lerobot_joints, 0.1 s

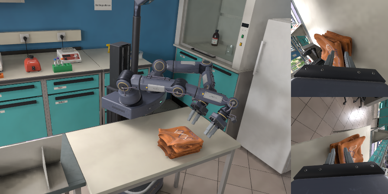R joints -17 92 -7 12 -45 110 -134, 618 -144 118, -27 -63 -73, -39 -61 68, 28. L joints 24 77 61 89 -49 49 9, 480 -70 119, -14 -70 -71, 52 56 -65, 33. Torso joints 577. Base. Camera 963 -1355 898, -49 76 -43, 82 57 6
{"right_j1.pos": -16.8, "right_j2.pos": 92.4, "right_j3.pos": -7.1, "right_j4.pos": 12.1, "right_j5.pos": -45.1, "right_j6.pos": 110.4, "right_j7.pos": -134.3, "right_grip.pos": 25, "left_j1.pos": 24.0, "left_j2.pos": 76.9, "left_j3.pos": 61.4, "left_j4.pos": 89.1, "left_j5.pos": -48.5, "left_j6.pos": 48.5, "left_j7.pos": 9.5, "left_grip.pos": 30, "t1.pos": 577.0, "forward.pos": 0.0, "left.pos": 0.0, "turn_left.pos": 0.0}

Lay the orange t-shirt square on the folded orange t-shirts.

{"right_j1.pos": -16.5, "right_j2.pos": 81.2, "right_j3.pos": -4.0, "right_j4.pos": 28.9, "right_j5.pos": -42.1, "right_j6.pos": 101.8, "right_j7.pos": -129.6, "right_grip.pos": 35, "left_j1.pos": 19.8, "left_j2.pos": 70.9, "left_j3.pos": 58.8, "left_j4.pos": 91.7, "left_j5.pos": -51.0, "left_j6.pos": 47.3, "left_j7.pos": 17.7, "left_grip.pos": 35, "t1.pos": 576.4, "forward.pos": 0.0, "left.pos": 0.0, "turn_left.pos": 0.0}
